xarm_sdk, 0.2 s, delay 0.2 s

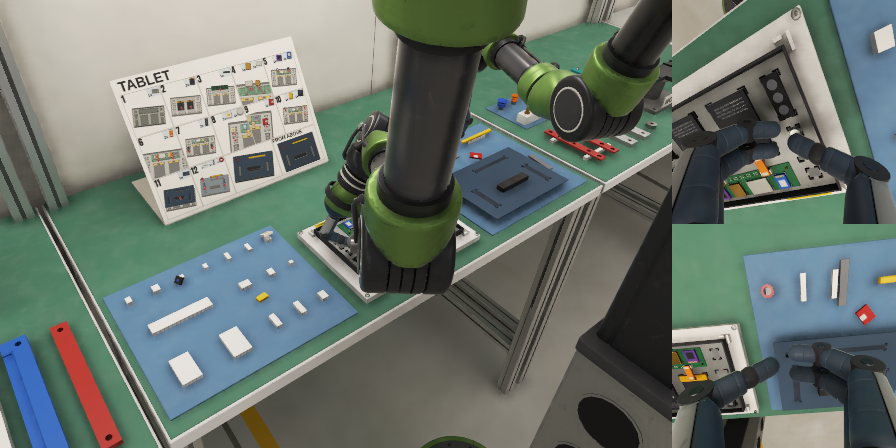R 504 -310 103, 0 0 -100, 0 -100 0, 8, tips 0 -13 129, 12 12 131, -12 12 131. L 405 13 31, -8 -13 -99, 49 86 -16, 7, tips 0 12 128, 12 -12 130, -12 -12 130. Base. Camera -180 516 722, 61 -47 -64, -60 -80 2
right.set_servo_cartesian([504.2, -310.1, 102.6, 179.8, -0.1, -0.1])
right.set_gripper_position(57)
right.move_thumb(0.0, -13.2, 129.4)
right.move_index(11.5, 12.4, 130.9)
right.move_middle(-11.5, 12.1, 131.0)
left.set_servo_cartesian([405.4, 12.9, 31.1, -171.0, -0.3, 150.0])
left.set_gripper_position(47)
left.move_thumb(0.0, 12.1, 128.3)
left.move_index(11.5, -12.0, 130.0)
left.move_middle(-11.5, -11.8, 129.9)
base.move(0.0, 0.0, 0.0)

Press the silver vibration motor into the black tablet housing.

right.set_gripper_position(55)
right.move_thumb(0.0, -12.7, 129.4)
right.move_index(11.5, 12.6, 130.8)
right.move_middle(-11.5, 11.7, 130.8)
left.set_servo_cartesian([405.4, 12.9, 26.3, -171.0, -0.3, 150.1])
left.set_gripper_position(53)
left.move_thumb(0.0, 13.2, 129.6)
left.move_index(11.5, -12.6, 130.8)
left.move_middle(-11.5, -12.7, 130.7)
base.move(-0.2, 0.0, 0.0)
